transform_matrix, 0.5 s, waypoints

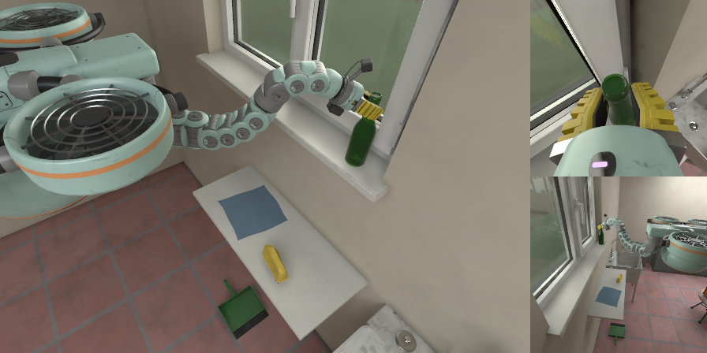R 741 -374 1534, 76 -44 -48, -50 -86 0, 29. Camera 113 -753 1961, 42 56 -71, 81 -59 2
matrix: 0.414 -0.502 0.760 0.741 -0.235 -0.865 -0.443 -0.374 0.879 0.005 -0.476 1.534; gripper: 0.029

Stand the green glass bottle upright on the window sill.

matrix: 0.413 -0.502 0.760 0.741 -0.235 -0.865 -0.444 -0.374 0.880 0.004 -0.475 1.524; gripper: 0.005
